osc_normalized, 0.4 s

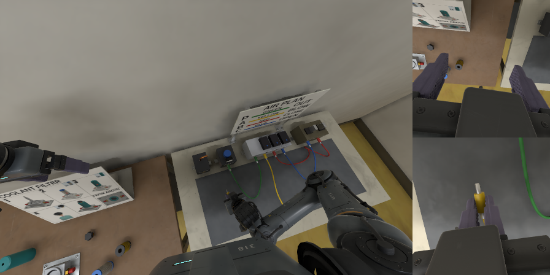R 167 -124 90, 28 8 -96, 21 -98 -2, 14. L 331 348 490, 0 0 -100, 0 -100 0, 94. Base. Head -11 69. Camera 215 -10 857, 36 -7 -93, -19 -98 0

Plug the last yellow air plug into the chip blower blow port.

[0.046, 0.073, 0.003, -0.012, -0.003, -0.015, 0.99, 0.000, 0.000, 0.000, 0.000, 0.000, 0.000, -1.00, 0.000, 0.000, 0.000, 0.000, 0.000]
